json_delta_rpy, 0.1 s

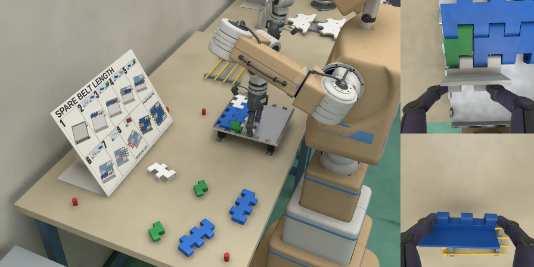R 405 -361 974, 13 0 -99, 0 100 0, 92, tips 0 -55 146, 0 54 147. L 287 78 928, 0 0 -100, 7 -100 0, 50, tips 0 34 145, 0 -33 146. Base. Camera -116 1219 1830, 37 -70 -61, -88 -47 0

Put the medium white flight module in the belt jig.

{"right": {"grip": 0.61}, "left": {"position": {"x": -0.2, "y": -0.1, "z": -0.7}, "grip": 0.28, "index": {"index_x": 0.0, "index_y": -1.0, "index_z": 0.1}}}
